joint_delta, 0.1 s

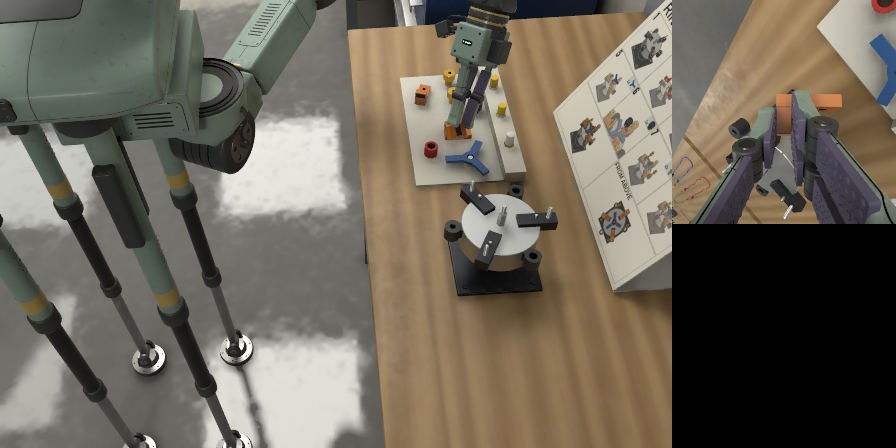R joints -64 102 71 96 -139 -101 2, 635 7 171, -29 -47 -84, 66 54 -53, 11. Torso joints 606. Base. Camera 409 -854 1009, 1 61 -79, 100 -6 -4

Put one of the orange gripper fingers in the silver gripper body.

R525451467507525548572490
